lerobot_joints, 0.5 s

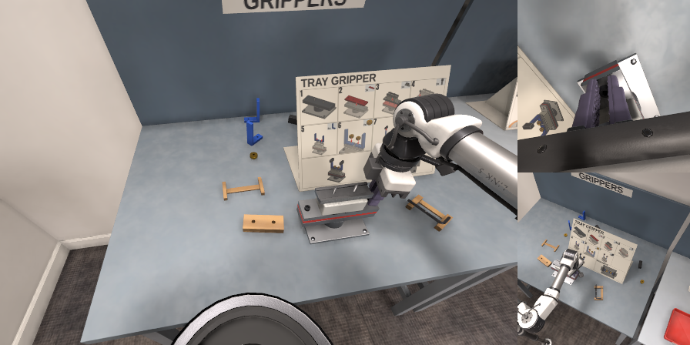R joints 102 104 -85 116 -75 88 112, 559 -295 82, 0 0 -100, -99 15 0, 12. Torso joints 586. Base. Camera 249 -5 527, 67 -5 -74, -7 -100 0
{"j1.pos": 102.3, "j2.pos": 103.8, "j3.pos": -84.9, "j4.pos": 115.6, "j5.pos": -75.2, "j6.pos": 88.4, "j7.pos": 112.5, "grip.pos": 10, "t1.pos": 586.4, "forward.pos": 0.0, "left.pos": 0.0, "turn_left.pos": 0.0}

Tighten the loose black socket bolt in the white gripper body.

{"j1.pos": 102.6, "j2.pos": 105.2, "j3.pos": -85.6, "j4.pos": 115.9, "j5.pos": -74.5, "j6.pos": 87.0, "j7.pos": 124.7, "grip.pos": 0, "t1.pos": 586.3, "forward.pos": 0.0, "left.pos": 0.1, "turn_left.pos": 0.0}
